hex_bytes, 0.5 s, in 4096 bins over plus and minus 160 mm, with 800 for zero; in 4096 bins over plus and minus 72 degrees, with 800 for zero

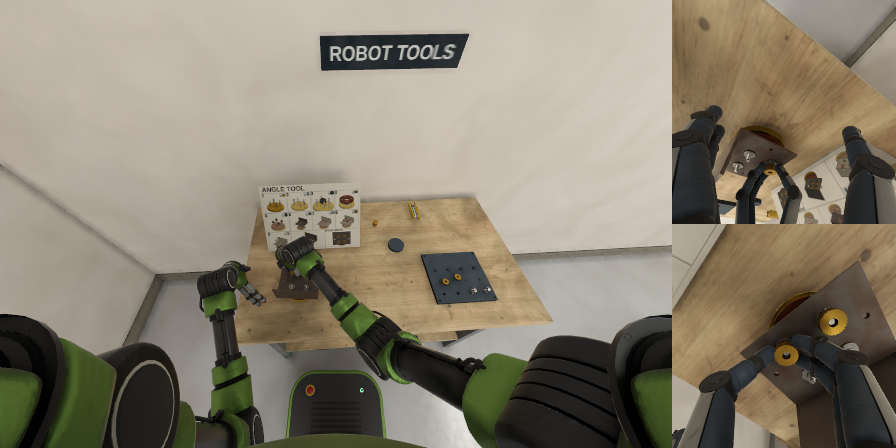R -171 814 403, 0 100 0, 81 0 -58, 17, tips 0 -17 145, 12 17 146, -12 17 147. L -304 790 339, 22 97 13, -50 0 86, 126, tips 0 75 145, 12 -74 147, -12 -74 147. Base. Head 0 52. Camera 887, 0 78 62, 100 0 0

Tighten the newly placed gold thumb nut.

7FB807803800800800C4E80073182B8008938198008A881C800800800800800800000800800800800800800800800800800800800800800
